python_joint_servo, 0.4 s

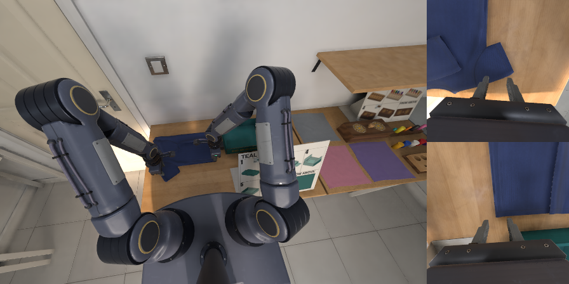R joints -19 54 -2 110 -40 28 -35, 407 -66 77, 0 0 -100, 100 0 0, 40. L joints -7 44 -17 124 -38 14 -58, 362 222 72, 0 0 -100, -100 0 0, 40. Torso joints 590. Base. Head -8 58. Camera 42 -9 809, 52 -7 -85, -14 -99 0
right.servo_j([-0.326, 0.947, -0.032, 1.912, -0.692, 0.496, -0.619])
right.gripper.move(0.040)
left.servo_j([-0.115, 0.767, -0.290, 2.161, -0.669, 0.248, -1.011])
left.gripper.move(0.040)
torso.move(0.590)
base.move(0.000, 0.000, 0.000)
head.move(-0.138, 1.011)

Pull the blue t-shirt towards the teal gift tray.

right.servo_j([-0.324, 0.963, -0.037, 1.903, -0.696, 0.487, -0.617])
left.servo_j([-0.120, 0.786, -0.303, 2.164, -0.674, 0.225, -1.004])
head.move(-0.140, 1.011)
